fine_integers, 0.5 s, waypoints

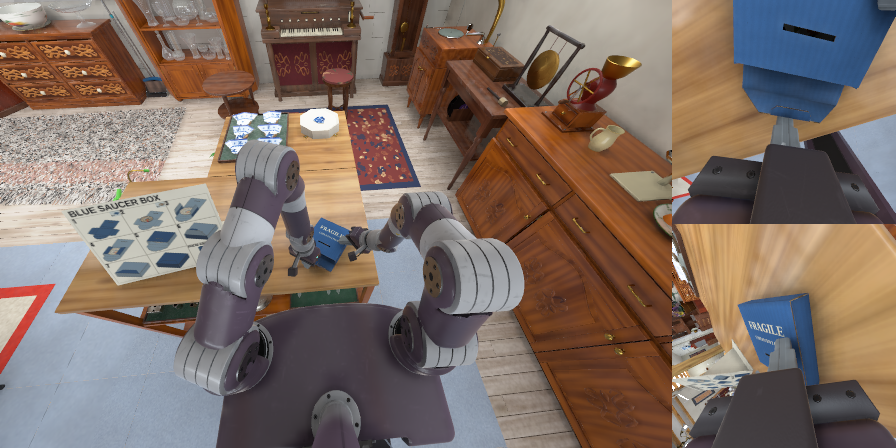R 443 -66 47, 44 58 -68, -40 -55 -73, 0. L 353 71 50, 0 1 -100, -54 -84 -1, 0. Base. Camera 11 -6 815, 55 -4 -83, -8 -100 0
44279,-6560,4706,-22305,7329,-3253,0,35303,7143,4962,-30099,8750,-16,0,0,0,0

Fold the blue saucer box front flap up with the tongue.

44061,-6459,4084,-22433,7333,-3113,18,36086,6832,5170,-30064,8883,-31,35,-8,3,-3
